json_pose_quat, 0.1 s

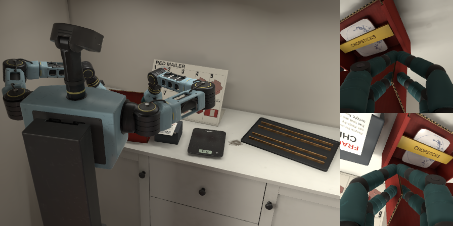R 553 -119 156, 27 24 -93, -43 90 11, 0, tips 19 -5 130, 19 6 130, -19 8 131, -19 -6 131. L 550 109 155, 27 -23 -94, 42 90 -10, 0, tips 19 7 130, 19 -4 131, -19 -6 132, -19 8 131. Base. Camera -941 -511 1056, 84 16 -51, 20 -98 1
{"right": {"position": [0.553, -0.119, 0.156], "rotation": [0.159, -0.210, 0.960, 0.090], "gripper": 0.000, "thumb": [0.019, -0.005, 0.130], "index": [0.019, 0.006, 0.130], "middle": [-0.019, 0.008, 0.131], "ring": [-0.019, -0.006, 0.131]}, "left": {"position": [0.550, 0.109, 0.155], "rotation": [0.158, 0.207, 0.962, -0.086], "gripper": 0.000, "thumb": [0.019, 0.007, 0.130], "index": [0.019, -0.004, 0.131], "middle": [-0.019, -0.006, 0.132], "ring": [-0.019, 0.008, 0.131]}, "base": [0.000, 0.000, 0.000]}

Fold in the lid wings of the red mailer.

{"right": {"position": [0.537, -0.112, 0.137], "rotation": [0.256, -0.213, 0.940, 0.072], "thumb": [0.019, 0.007, 0.123], "index": [0.019, -0.014, 0.119], "middle": [-0.019, -0.015, 0.118], "ring": [-0.019, 0.017, 0.118]}, "left": {"position": [0.534, 0.100, 0.137], "rotation": [0.255, 0.210, 0.941, -0.066], "thumb": [0.019, -0.007, 0.123], "index": [0.019, 0.019, 0.117], "middle": [-0.019, 0.018, 0.117], "ring": [-0.019, -0.016, 0.118]}}
